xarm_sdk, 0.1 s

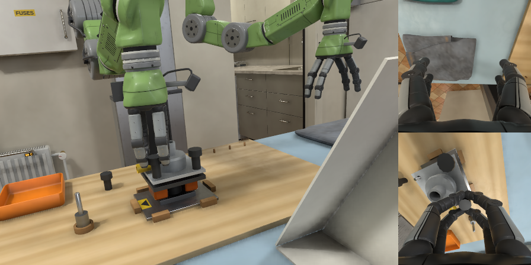R 610 -175 117, 0 0 -100, 94 -35 0, 0, tips 19 -5 147, 18 7 147, -18 6 147, -18 -6 147. L 478 386 153, 0 0 -100, 0 -100 0, 126, tips 18 74 147, 18 -74 147, -18 -74 147, -18 74 147. Base. Camera 1091 -290 280, -89 38 -25, 41 91 -9
right.set_servo_cartesian([609.6, -174.6, 117.4, -179.9, 0.0, 69.7])
right.set_gripper_position(0)
right.move_thumb(18.5, -5.1, 147.0)
right.move_index(18.4, 6.7, 147.2)
right.move_middle(-18.4, 6.0, 147.0)
right.move_ring(-18.4, -6.2, 146.9)
left.set_servo_cartesian([478.3, 386.2, 153.0, 180.0, 0.1, 0.0])
left.set_gripper_position(850)
left.move_thumb(18.4, 74.0, 146.6)
left.move_index(18.4, -74.1, 146.5)
left.move_middle(-18.4, -74.1, 146.5)
left.move_ring(-18.4, 74.1, 146.5)
base.move(0.0, 0.0, 0.0)

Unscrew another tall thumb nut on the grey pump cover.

right.set_servo_cartesian([609.3, -175.1, 117.4, -179.9, 0.1, 95.2])
right.move_thumb(18.5, 21.9, 130.0)
right.move_index(18.4, -31.3, 120.2)
right.move_middle(-18.4, -31.0, 121.0)
right.move_ring(-18.4, 29.8, 120.9)
left.set_servo_cartesian([478.4, 386.0, 153.1, 180.0, 0.1, 0.0])
